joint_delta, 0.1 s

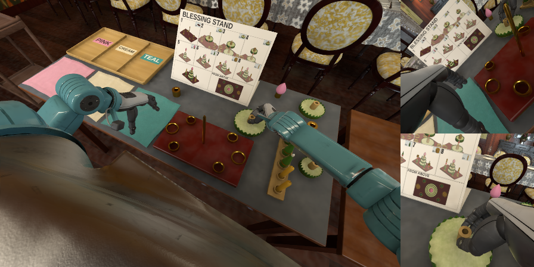R joints 62 6 -87 61 -151 35 -91, 570 81 48, 0 50 -87, 100 1 0, 19, tips 15 35 124, 21 68 125, 4 68 125. L joints -32 34 33 143 42 -75 10, 295 379 144, 0 0 -100, -100 0 0, 96, tips 15 12 123, 21 -106 124, 4 -106 125. Torso joints 363. Base. Head 32 58. Camera 108 37 604, 44 28 -85, 54 -84 0

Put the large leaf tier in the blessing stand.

R519521506556509539507485t501514495i499491498m501495499
